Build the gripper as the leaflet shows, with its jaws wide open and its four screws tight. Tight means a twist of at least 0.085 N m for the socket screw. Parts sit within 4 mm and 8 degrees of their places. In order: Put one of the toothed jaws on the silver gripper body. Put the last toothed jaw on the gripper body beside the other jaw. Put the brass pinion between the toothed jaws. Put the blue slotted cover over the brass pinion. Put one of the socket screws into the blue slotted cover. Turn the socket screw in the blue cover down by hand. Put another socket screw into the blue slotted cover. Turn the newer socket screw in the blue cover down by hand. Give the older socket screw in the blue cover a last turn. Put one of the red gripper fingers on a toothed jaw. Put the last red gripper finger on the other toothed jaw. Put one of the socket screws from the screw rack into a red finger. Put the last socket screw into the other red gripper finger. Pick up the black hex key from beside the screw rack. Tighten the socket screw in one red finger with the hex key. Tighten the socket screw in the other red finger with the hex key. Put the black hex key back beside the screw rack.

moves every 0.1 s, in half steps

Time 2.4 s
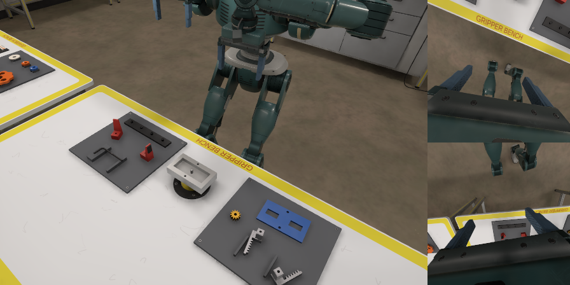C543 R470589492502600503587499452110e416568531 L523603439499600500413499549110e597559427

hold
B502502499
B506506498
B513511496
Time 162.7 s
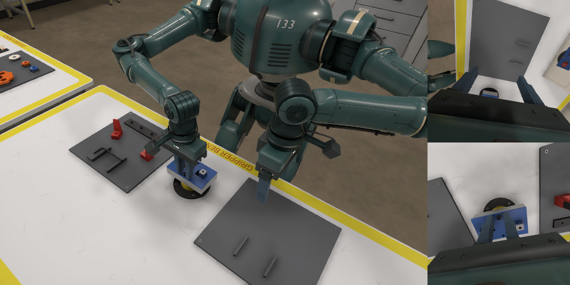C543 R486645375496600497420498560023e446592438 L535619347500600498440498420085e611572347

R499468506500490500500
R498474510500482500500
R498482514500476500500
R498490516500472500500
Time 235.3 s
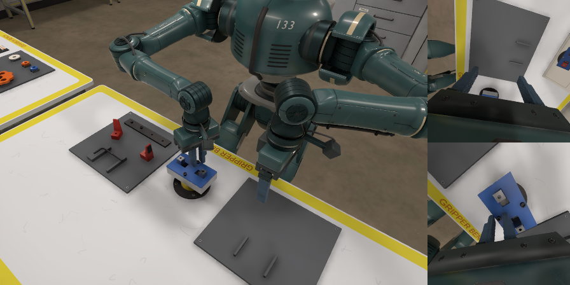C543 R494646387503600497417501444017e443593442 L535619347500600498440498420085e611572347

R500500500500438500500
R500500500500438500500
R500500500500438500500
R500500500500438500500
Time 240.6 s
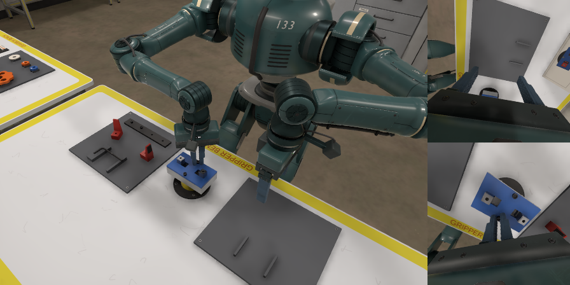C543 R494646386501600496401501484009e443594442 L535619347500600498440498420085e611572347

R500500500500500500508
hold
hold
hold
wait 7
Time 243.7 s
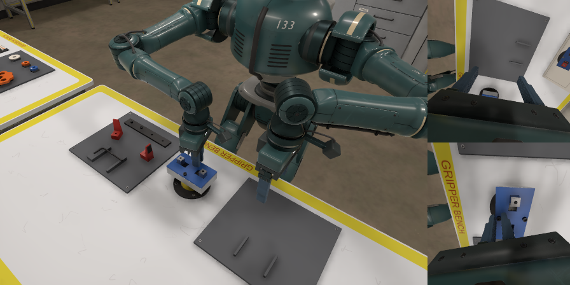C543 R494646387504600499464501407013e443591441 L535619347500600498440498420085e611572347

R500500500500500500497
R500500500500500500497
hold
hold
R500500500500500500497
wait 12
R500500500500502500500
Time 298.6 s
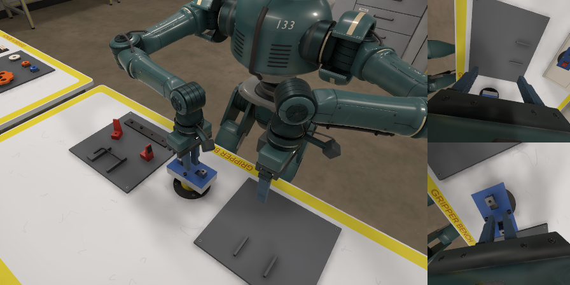C543 R490643380502600497434499425018e444590440 L535619347500600498440498420085e611572347

R497500496500464500500
R500500498500464500500
R498500498500464500500
R497500496500462500500
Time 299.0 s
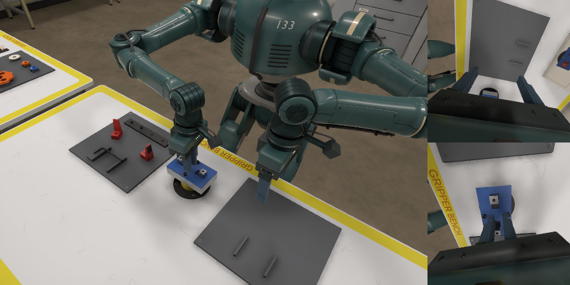C543 R489643380503600498457499410018e444589440 L535619347500600498440498420085e611572347

R497500496500464500500
R497500496500464500500
R498500498500464500500
R498500498500464500500
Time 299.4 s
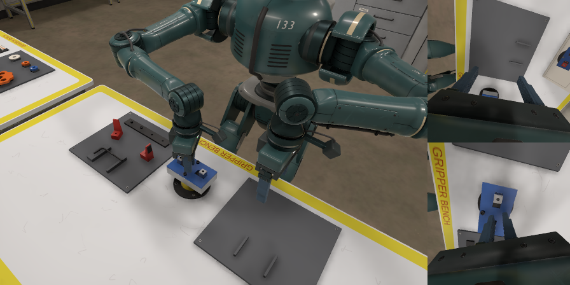C543 R489643379503600498480499402018e444588439 L535619347500600498440498420085e611572347

R497500496500462500500
R497500494500464500500
R497500494500464500500
R497502496500464500500
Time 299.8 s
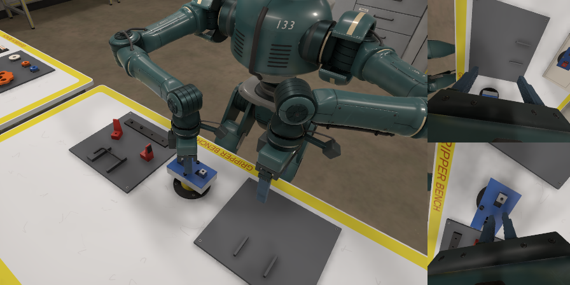C543 R488643378503600499511499401018e444588439 L535619347500600498441498420085e611572347

R497500496500464500500
R497498496500462500500
R497498496500464500500
R495500497500464500500
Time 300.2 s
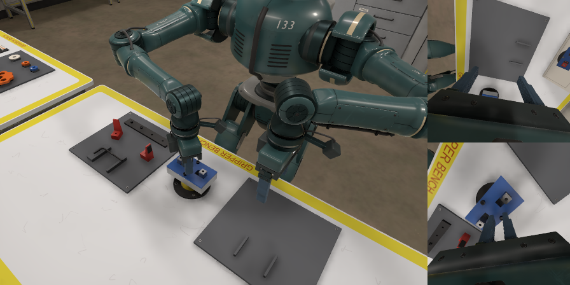C543 R488643377504600500538499407018e444587439 L535619347500600498440498420085e611572347

R495500497500462500500
R495500497500462500500
R497500496500464500500
R497500496500464500500
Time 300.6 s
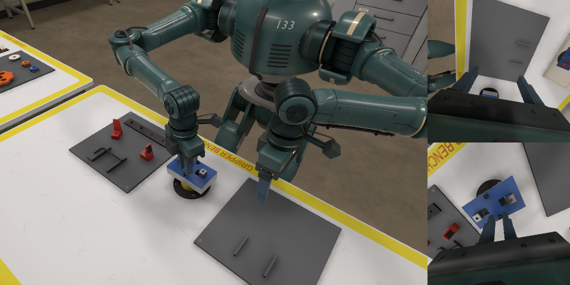C543 R487643376503600501562499421018e444587439 L535619347500600498440498420085e611572347

R497500496500464500500
R497502496500464500500
R497502496500464500500
R497502496500464500500
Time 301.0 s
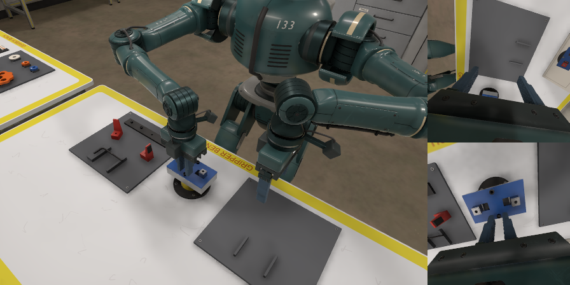C543 R486643376503600502581499441018e444586438 L535619347500600498440498420085e611572347

R500504498500464500500
R500506498500466500500
R500508498500472500500
R500508498500478500500
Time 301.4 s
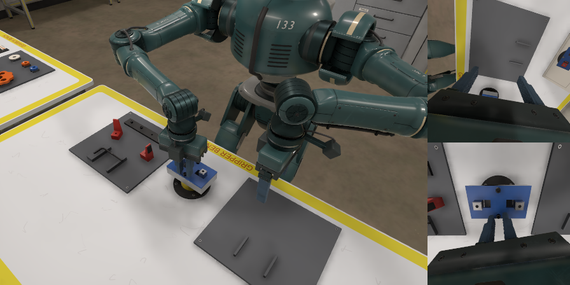C543 R486644375502600503592499462018e445586438 L535619347500600498440498420085e611572347

R500508500500484500500
R500506500500490500500
hold
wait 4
R500502500
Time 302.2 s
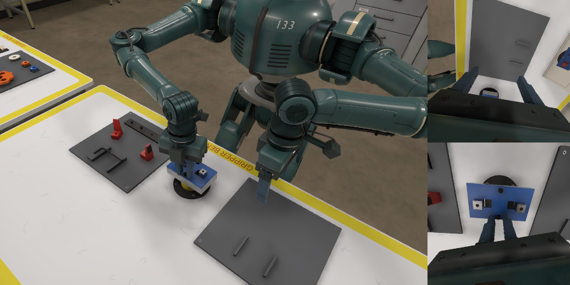C543 R486645375502600503595499468018e445587438 L535619347500600498440498420085e611572347

R498504502
R498506502
R498504502
hold
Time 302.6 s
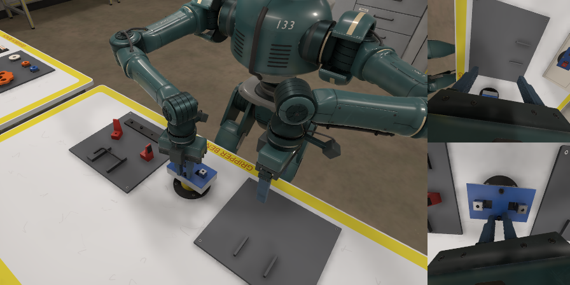C543 R486646375502600503595499468018e445587438 L535619347500600498440498420085e611572347

hold
hold
R500500500500500500482
hold
hold
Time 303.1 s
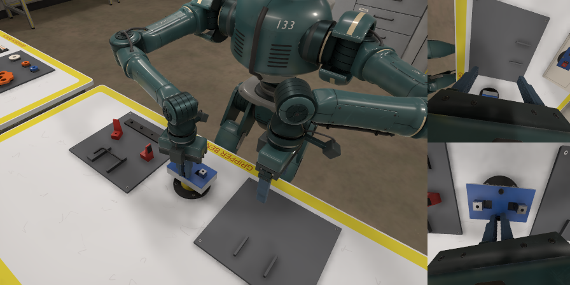C543 R486646375502600503595499468009e445587438 L535619347500600498441498420085e611572347

hold
hold
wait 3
R498500500500516502500
R498500500500532502500
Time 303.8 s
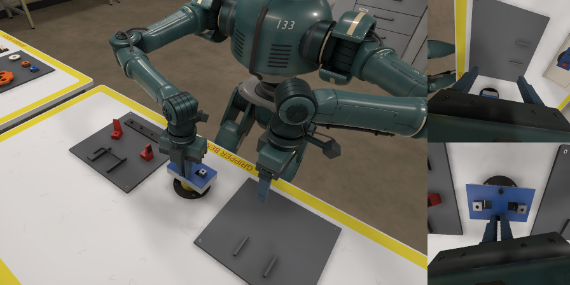C543 R486646375502600503593499464009e445587438 L535619347500600498441498420085e611572347

R498500500500538500500
R498500500500536500500
R498500500500528500500
R498500500500520502500
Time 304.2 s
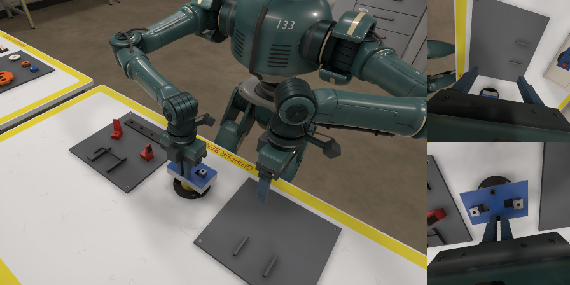C543 R486646375503600502582499442009e445588439 L535619347500600498440498420085e611572347

R498500500500514502500
R498500500500512500500
R498500500500514500500
R498502502500514500500
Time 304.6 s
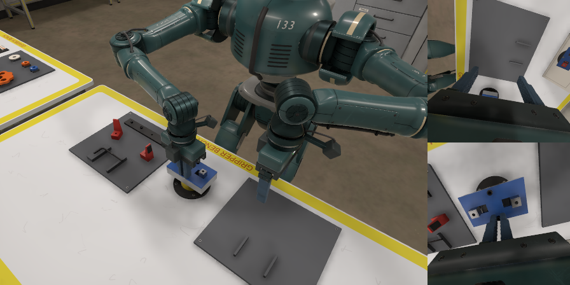C543 R486646375503600502576499434008e445588439 L535619347500600498440498420085e611572347

R498500502500512500500
R498500502502512500500
R500500500500498500500
hold
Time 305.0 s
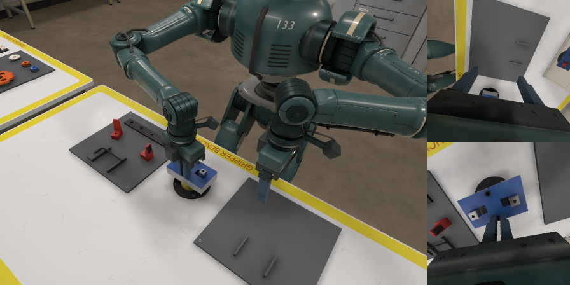C543 R486646375503600502572499431008e445588439 L535619347500600498440498420085e611572347

hold
hold
hold
R500500500500506500500
R500500500500512500500
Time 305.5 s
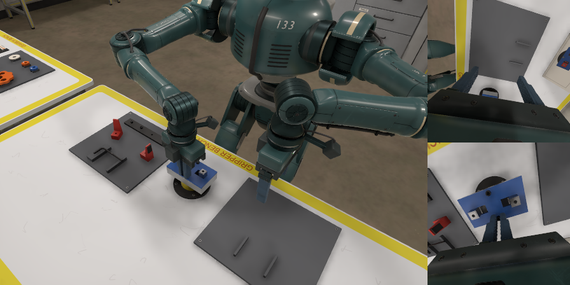C543 R486646375503600502572499431008e445588439 L535619347500600498440498420085e611572347

R500500500500514500500
R500500500500514500500
R500500500500510500500
R500500500500506500500
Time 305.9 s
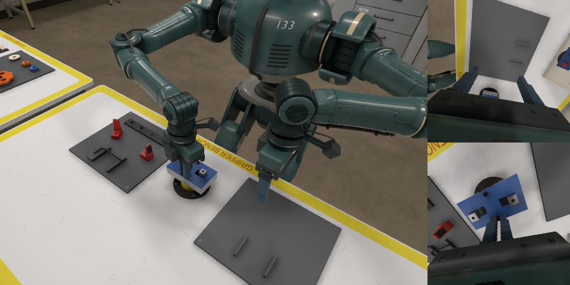C543 R486646375503600501566499425008e445588439 L535619347500600498440498420085e611572347

R500500500500506500500
R500500500500506500500
R500500500500506500500
hold
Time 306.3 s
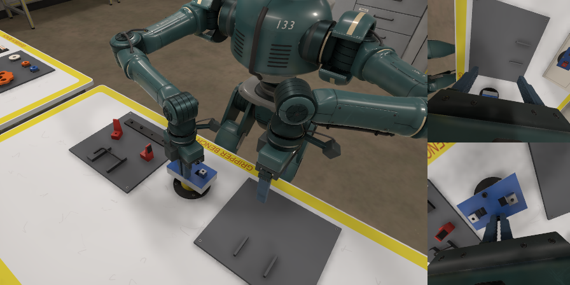C543 R486646375503600501563499422008e445588439 L535619347500600498440498420085e611572347

R500500500500504500500
R500500500500506500500
R500500500500506500500
R500500500500506500500
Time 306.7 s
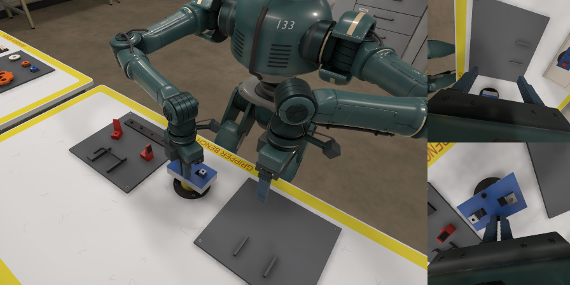C543 R486646375503600501560499420008e445588439 L535619347500600498440498420085e611572347

hold
R498500500500506500500
R500500500500510500500
R500500500500512500500
